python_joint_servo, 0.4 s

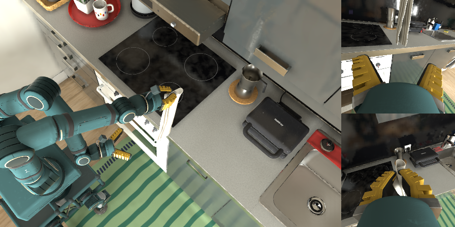R joints -95 14 -111 114 164 4 8, 579 -345 1284, 92 -20 -34, -21 -98 1, 1. L joints -55 64 7 121 38 -82 159, 403 -266 974, 90 -41 -14, -42 -91 0, 87. Torso joints 98. Camera 170 -710 2226, 34 30 -89, 71 -71 3
right.servo_j([-1.666, 0.244, -1.939, 1.990, 2.863, 0.076, 0.145])
right.gripper.move(0.001)
left.servo_j([-0.959, 1.121, 0.121, 2.108, 0.664, -1.427, 2.774])
left.gripper.move(0.087)
torso.move(0.098)

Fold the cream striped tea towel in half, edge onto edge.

right.servo_j([-1.665, 0.244, -1.939, 1.990, 2.863, 0.076, 0.145])
right.gripper.move(0.000)
